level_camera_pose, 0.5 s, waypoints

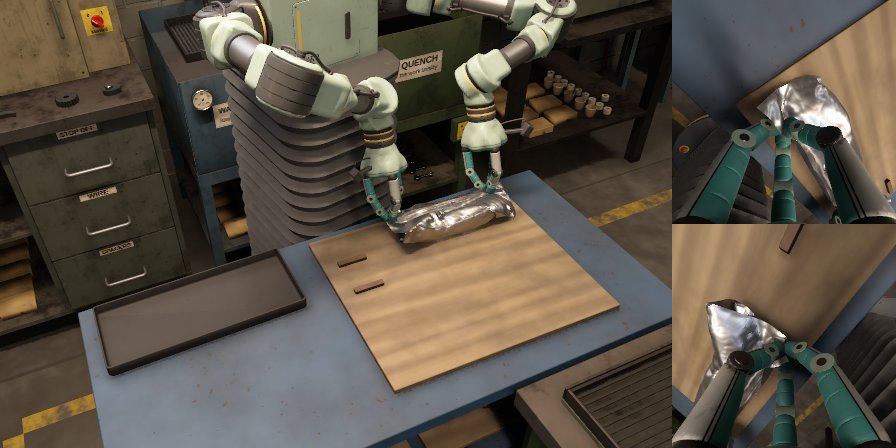R 82 874 1070, 14 94 -33, -36 35 86, 0, tips 0 -8 149, 5 5 150, -3 5 146. L 299 874 1154, 14 93 -33, 36 -36 -86, 0, tips 0 8 148, 4 -5 148, -5 -4 149. Camera 921, -2 64 77, 100 4 0
R520718517514594467464535586000t500500500i500500500m500500500 L575718539514593467536464414000t500500500i500500500m500500500

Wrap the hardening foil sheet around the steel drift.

R520721518514593466464537586045t500531479i464478464m531479470 L575721539514593466535463414043t500471480i467522468m534521467
